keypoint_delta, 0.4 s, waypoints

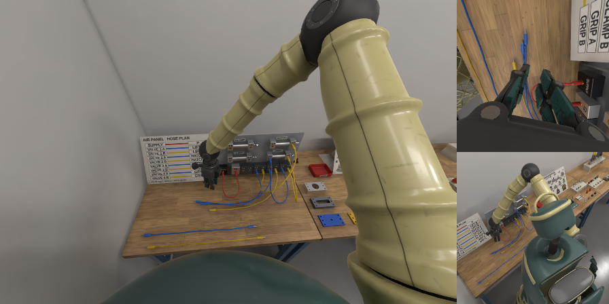R -88 644 457, -5 100 2, 36 0 93, 24. Head 6 43. Camera 810, 0 68 73, 100 0 0

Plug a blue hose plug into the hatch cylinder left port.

R389613491509500495486500501 E499500
